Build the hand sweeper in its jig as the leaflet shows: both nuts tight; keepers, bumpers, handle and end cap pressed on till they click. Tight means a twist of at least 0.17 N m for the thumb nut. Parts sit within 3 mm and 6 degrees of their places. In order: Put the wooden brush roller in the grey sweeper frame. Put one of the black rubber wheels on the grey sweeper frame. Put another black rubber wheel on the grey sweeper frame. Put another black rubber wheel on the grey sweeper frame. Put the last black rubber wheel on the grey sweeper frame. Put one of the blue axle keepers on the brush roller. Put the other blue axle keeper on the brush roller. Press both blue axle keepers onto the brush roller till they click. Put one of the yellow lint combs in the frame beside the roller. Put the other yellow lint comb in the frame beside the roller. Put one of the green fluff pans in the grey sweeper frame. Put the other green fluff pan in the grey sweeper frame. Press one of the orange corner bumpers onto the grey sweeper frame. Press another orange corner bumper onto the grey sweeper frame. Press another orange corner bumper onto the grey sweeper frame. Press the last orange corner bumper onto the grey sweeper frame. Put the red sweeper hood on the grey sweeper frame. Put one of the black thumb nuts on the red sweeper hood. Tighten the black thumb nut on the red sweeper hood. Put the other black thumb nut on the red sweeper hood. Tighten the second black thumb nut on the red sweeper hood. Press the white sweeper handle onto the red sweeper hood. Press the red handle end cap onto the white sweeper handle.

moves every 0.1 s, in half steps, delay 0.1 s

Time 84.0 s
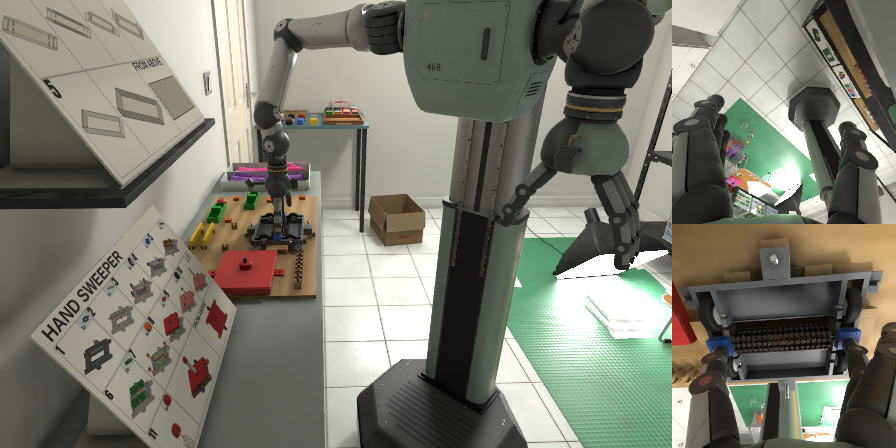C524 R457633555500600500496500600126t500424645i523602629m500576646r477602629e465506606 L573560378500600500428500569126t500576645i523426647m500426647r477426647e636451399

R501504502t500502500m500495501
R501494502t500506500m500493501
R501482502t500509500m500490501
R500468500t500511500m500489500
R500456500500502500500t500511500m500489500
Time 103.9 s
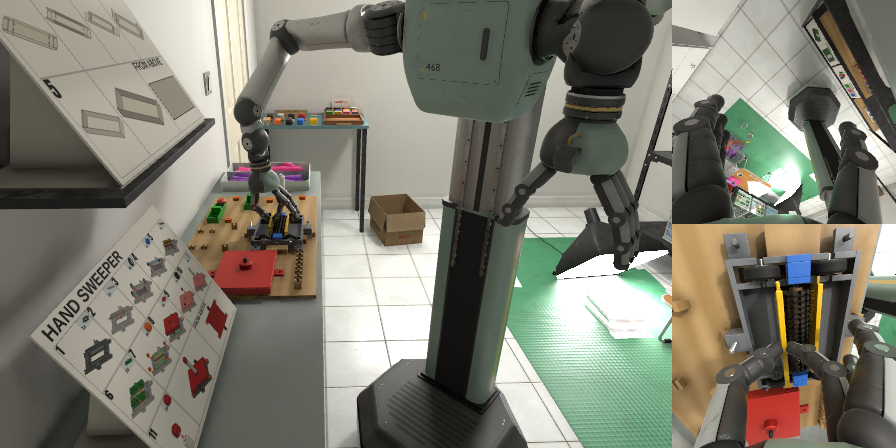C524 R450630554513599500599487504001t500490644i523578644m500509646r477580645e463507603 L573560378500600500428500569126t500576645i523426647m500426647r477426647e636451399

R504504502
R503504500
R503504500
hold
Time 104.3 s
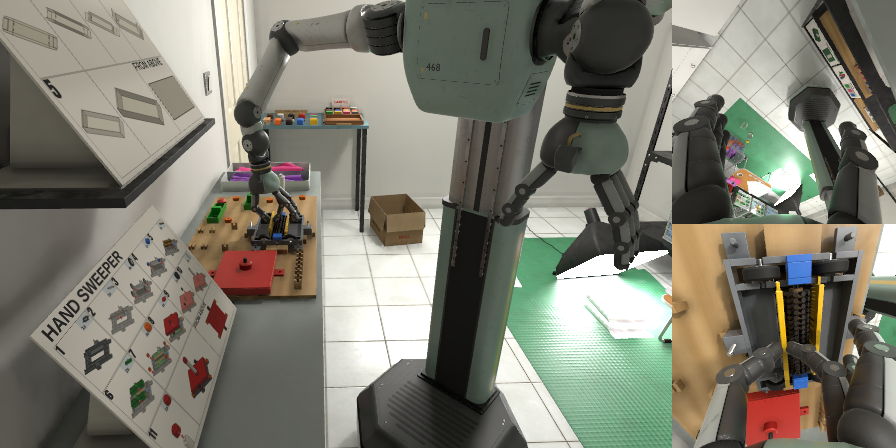C524 R450631554513599500599487504001t500490644i523578644m500509646r477580645e463507602 L573560378500600500428500569126t500576645i523426647m500426647r477426647e636451399

R500500500
hold
hold
R504508502
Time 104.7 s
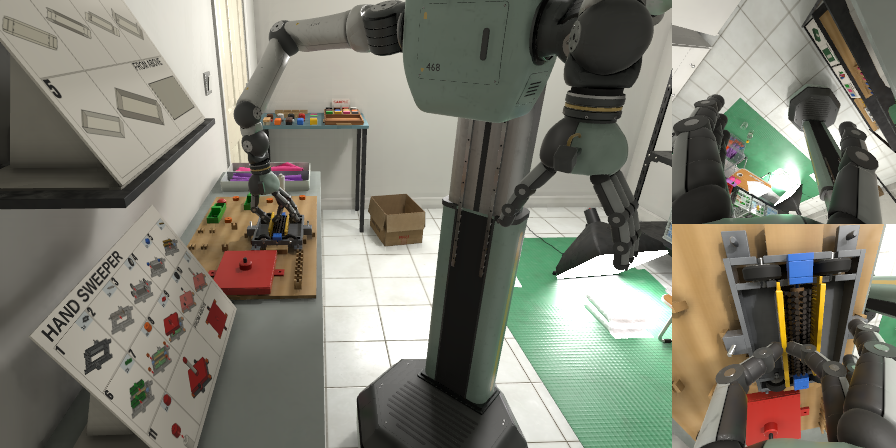C524 R450631554513599500599487504001t500490644i523578644m500509646r477580645e462507602 L573560378500600500428500569126t500576645i523426647m500426647r477426647e636451399

R504514505
R503512503
R501504502498500501500
R503500500
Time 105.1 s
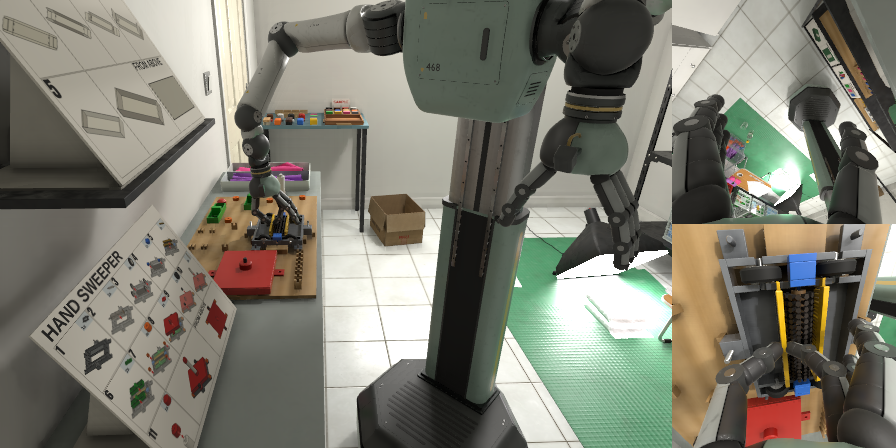C524 R450634554513599500599487504001t500490644i523578644m500509646r477580645e462508601 L573560378500600500428500569126t500576645i523426647m500426647r477426647e636451399

hold
hold
hold
hold
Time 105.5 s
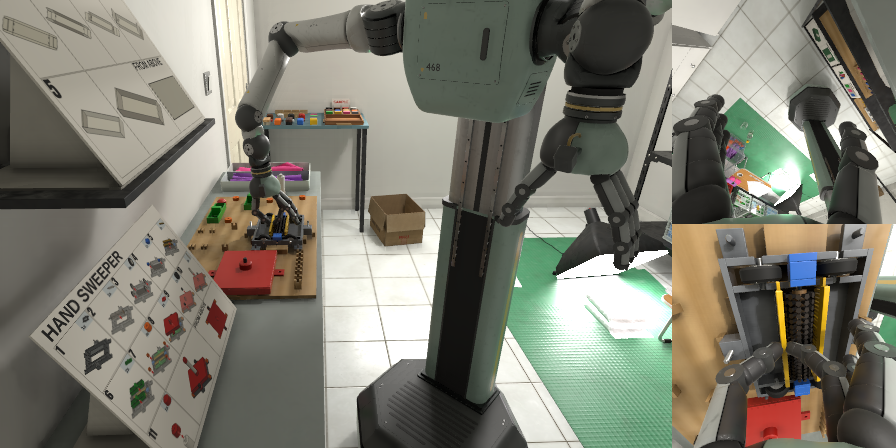C524 R450634554512599499599488504001t500490644i523578644m500509646r477580645e462508602 L573560378500600500428500569126t500576645i523426647m500426647r477426647e636451399

Rt500503499m500494498
Rt500499500m500499500
R503496500m500501500
hold
Rt500500499m500501500
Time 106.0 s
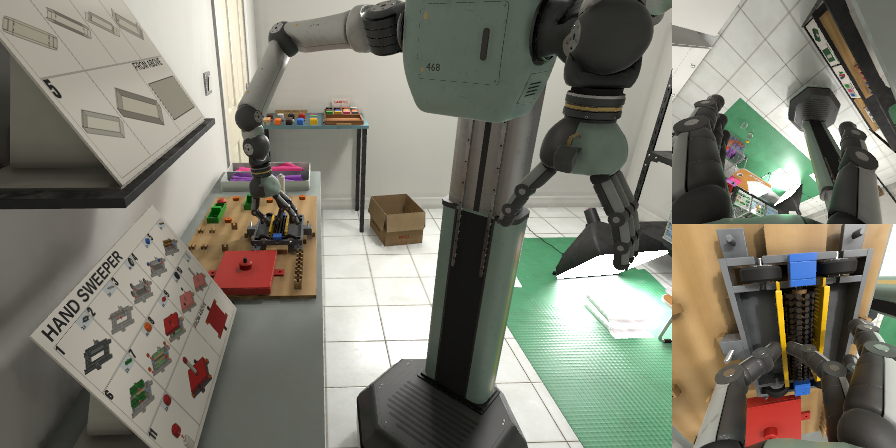C524 R450634554513599499599487504004t500488645i523578644m500509647r477580645e462508602 L573560378500600500428500569126t500576645i523426647m500426647r477426647e636451399

Rt500499500i500502499m500502500r500501499
Rt500495500i500505498m500506500r500504498
Rt500492500i500514493m500508500r500513492
Rt500493500i500515492m500509500r500514492
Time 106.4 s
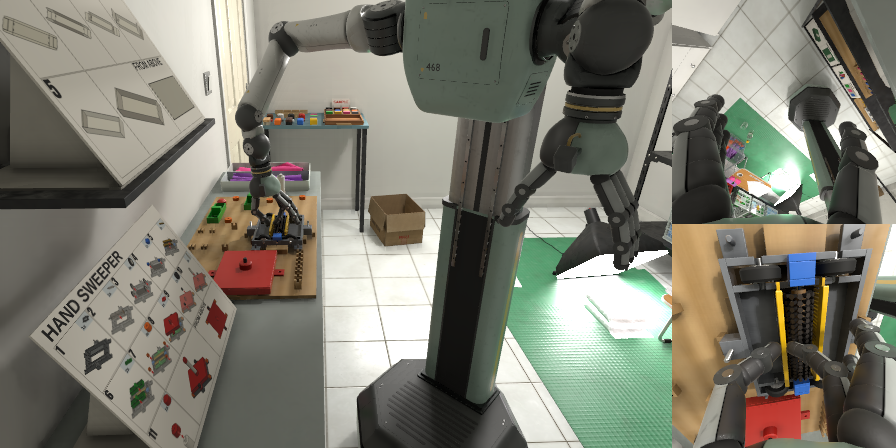C524 R450634554513599499599488504006t500487645i523579644m500511646r477580644e462508602 L573560378500600500428500569126t500576645i523426647m500426647r477426647e636451399

Rt500496500i500513491m500509501r500513491
Rt500499500i500512491m500508501r500512491
Ri500509493m500507502r500509493
Ri500506496
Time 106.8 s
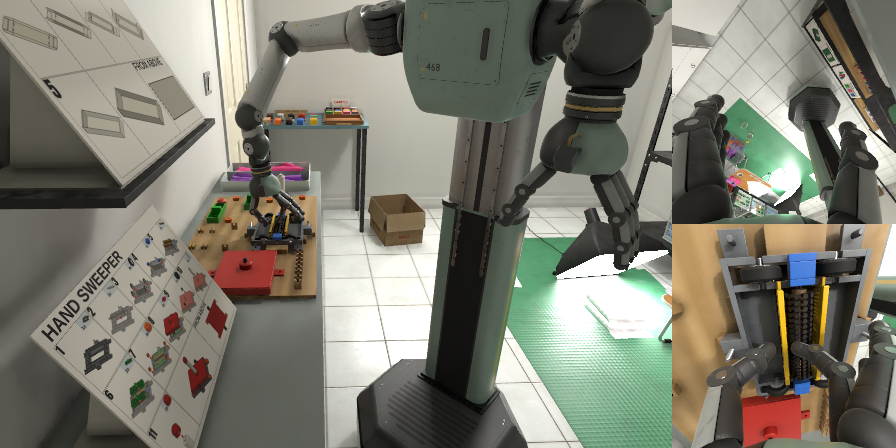C524 R450633554512599499599488504018t500481645i523595635m500516645r477596635e462508602 L573560378500600500428500569126t500576645i523426647m500426647r477426647e636451399

R501500502i500503497
R501490502m500506503r500501499
R504478502
R503470500i500504497m500501501
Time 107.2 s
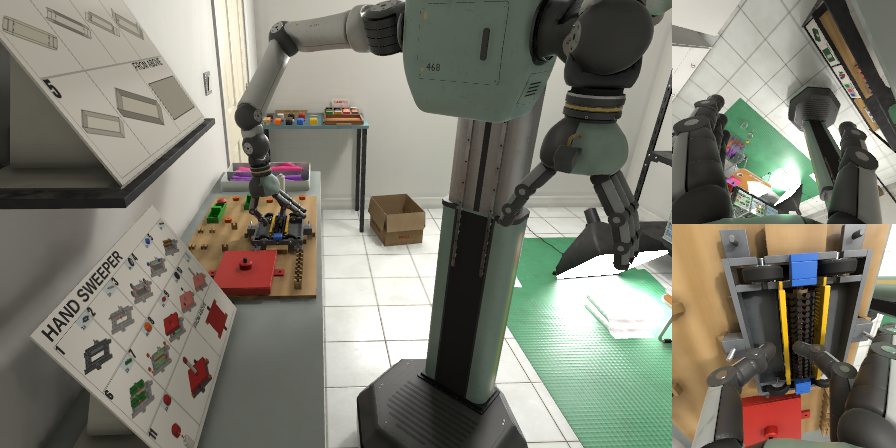C524 R450633554513599499599487504021t500481645i523600631m500520646r477602630e462508602 L573560378500600500428500569126t500576645i523426647m500426647r477426647e636451399

R504472502i500504496m500496499
R503480500m500495499r500502498
Ri500504497
Ri500502498
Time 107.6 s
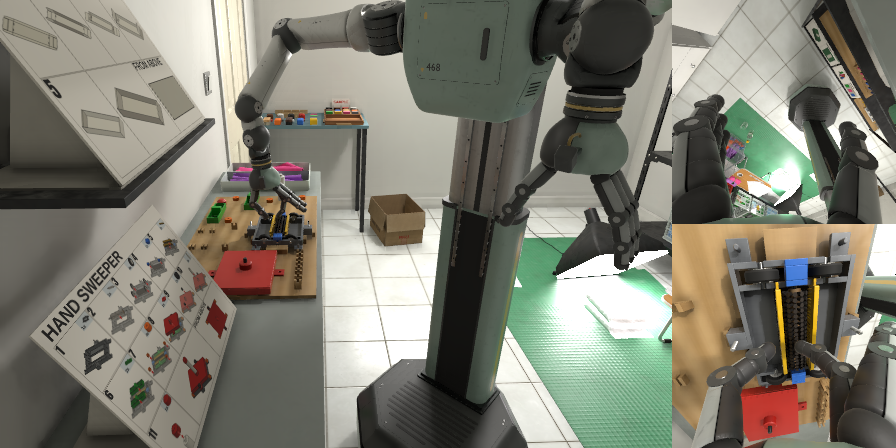C524 R451628554512599499599488504021t500481645i523600632m500519647r477601631e464506605 L573560378500600500428500569126t500576645i523426647m500426647r477426647e636451399

Ri500504496
Ri500501499m500499500
Ri500501499
R500498503500502500500t500498500m500501500
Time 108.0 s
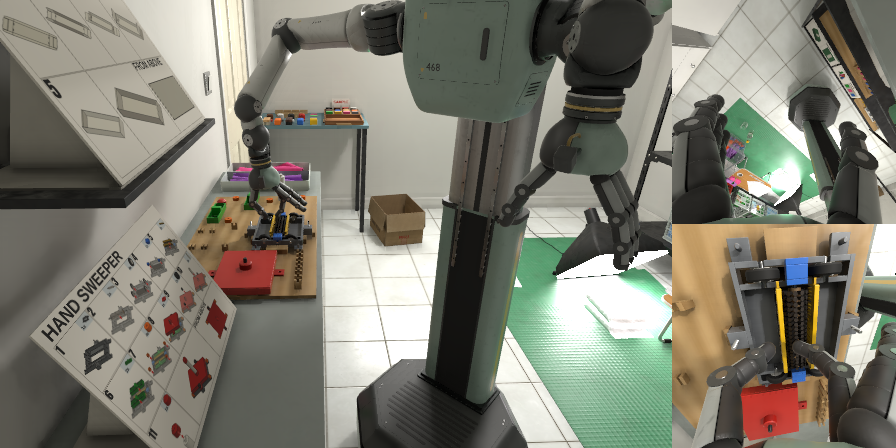C524 R450627554513599499599488504019t500481645i523602629m500518647r477601631e464506605 L573560378500600500428500569126t500576645i523426647m500426647r477426647e636451399

R487498513500514500500t500495500m500505500
R469496526500528500500
R448494541500546500500
R433492553500560500500
